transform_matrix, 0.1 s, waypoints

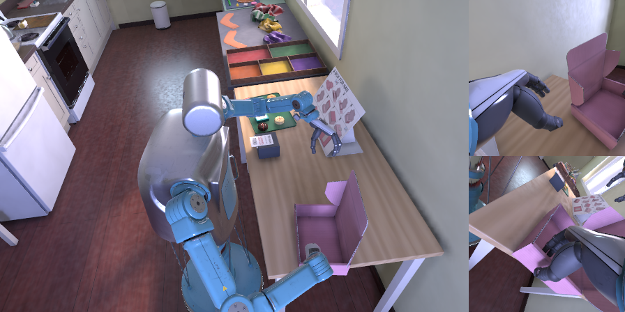R 443 -196 64, 14 1 -99, -3 100 0, 38, tips 15 20 125, 21 72 126, 4 73 126. L 495 183 270, -4 -48 -88, -97 23 -9, 62, tips 15 -8 124, 21 -85 125, 4 -85 125. Base. Camera 314 -747 1166, -14 70 -70, 99 10 -9
right matrix: -0.990 -0.031 0.137 0.443 -0.030 1.000 0.006 -0.196 -0.137 0.002 -0.991 0.064; gripper: 0.038; thumb: 0.015 0.020 0.125; index: 0.021 0.072 0.126; middle: 0.004 0.073 0.126
left matrix: -0.246 -0.969 -0.036 0.495 -0.848 0.233 -0.476 0.183 0.470 -0.087 -0.879 0.270; gripper: 0.062; thumb: 0.015 -0.008 0.124; index: 0.021 -0.085 0.125; middle: 0.004 -0.085 0.125
base: 0.000 0.000 0.000

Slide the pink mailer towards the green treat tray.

right matrix: -0.990 -0.026 0.138 0.443 -0.026 1.000 0.003 -0.196 -0.138 -0.001 -0.990 0.064; gripper: 0.022; thumb: 0.015 0.027 0.125; index: 0.021 0.063 0.126; middle: 0.004 0.065 0.126
left matrix: -0.243 -0.970 -0.033 0.495 -0.849 0.229 -0.476 0.183 0.469 -0.087 -0.879 0.269
